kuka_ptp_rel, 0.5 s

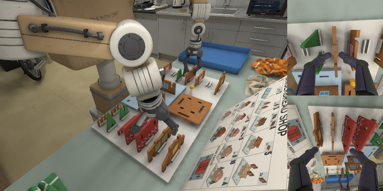R joints 94 24 -103 70 -67 23 -40, 463 -173 150, -7 34 -94, -100 0 8, 86, tips 0 -54 146, 0 48 147. L joints 99 45 -125 107 -60 -3 -31, 355 331 75, 0 0 -100, 100 0 0, 20, tips 0 18 146, 0 -18 146. Torso joints 553. Base. Camera 654 -454 528, -52 60 -61, 78 62 -7

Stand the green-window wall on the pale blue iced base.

R: PTP_REL {A1 -0.95, A2 -1.41, A3 -0.65, A4 -2.34, A5 0.84, A6 0.22, A7 -0.80}
R: GRIP(51.4)
R: SET_thumb({thumb_x 0.0, thumb_y 11.9, thumb_z 0.0})
R: SET_index({index_x 0.0, index_y -17.9, index_z 0.0})
L: GRIP(19.4)
